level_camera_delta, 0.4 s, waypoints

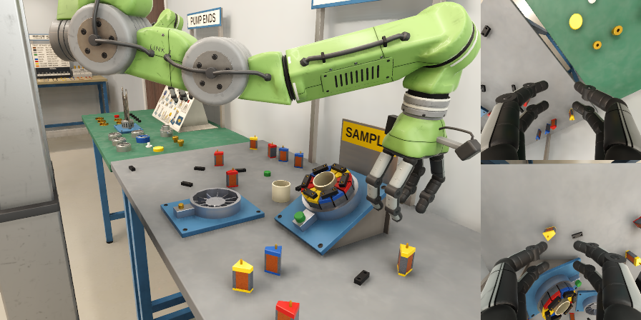R 256 248 531, -5 99 8, -88 -1 -48, 40, tips 18 -28 146, 18 28 146, -18 28 146, -18 -28 146. L -207 183 1309, 13 99 -3, 19 0 98, 39, tips 18 28 147, 18 -28 146, -18 -28 146, -18 27 146. Base. Camera 1263, 0 31 95, 100 1 0

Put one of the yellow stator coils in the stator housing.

R510556521498442497501t500500500i500500500m500500500r500500500 L500500500500500500501t500500500i500499500m500499500r500500500 B500500500
